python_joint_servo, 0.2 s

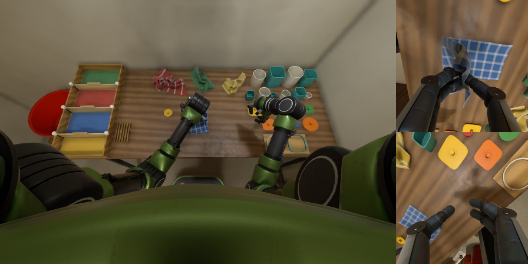R joints 22 -7 122 39 -87 120, 458 -289 183, 14 0 -99, -71 -70 -10, 26, tips 0 -22 146, 12 21 147, -12 21 147. L joints -33 5 100 -22 -73 -144, 490 1 121, -2 0 -100, 100 5 -2, 0, tips 0 8 146, 12 -5 147, -12 -5 148. Torso joints 726. Base. Head 0 69. Camera 89 -1 905, 36 0 -93, 0 -100 0
right.servo_j([0.377, -0.130, 2.126, 0.675, -1.526, 2.089])
right.gripper.move(0.026)
right.move_thumb(0.000, -0.022, 0.146)
right.move_index(0.012, 0.021, 0.147)
right.move_middle(-0.012, 0.021, 0.147)
left.servo_j([-0.575, 0.082, 1.743, -0.392, -1.270, -2.511])
left.gripper.move(0.000)
left.move_thumb(0.000, 0.008, 0.146)
left.move_index(0.012, -0.005, 0.147)
left.move_middle(-0.012, -0.005, 0.148)
torso.move(0.726)
base.move(0.000, 0.000, 0.000)
head.move(0.000, 1.200)

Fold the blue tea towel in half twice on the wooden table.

left.servo_j([-0.501, 0.212, 1.546, -0.326, -1.235, -2.571])
left.move_thumb(0.000, -0.001, 0.143)
left.move_index(0.012, 0.000, 0.145)
left.move_middle(-0.012, 0.003, 0.144)
head.move(0.000, 1.199)
